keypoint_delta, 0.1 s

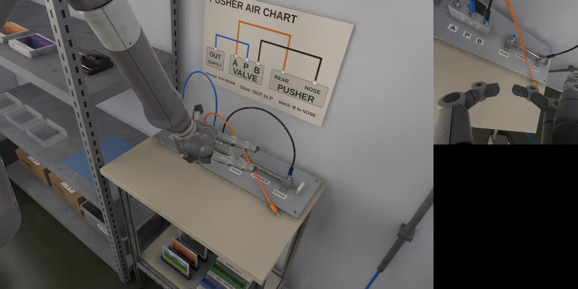R 28 614 688, 45 84 30, 88 -36 -32, 23, tips 0 -24 158, 30 122 159, 0 22 160, -30 123 159. Camera 752, 3 63 78, 100 -5 0

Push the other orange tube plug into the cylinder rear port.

R529496480467515480480516490t500499500i500503497m500500500r500503497
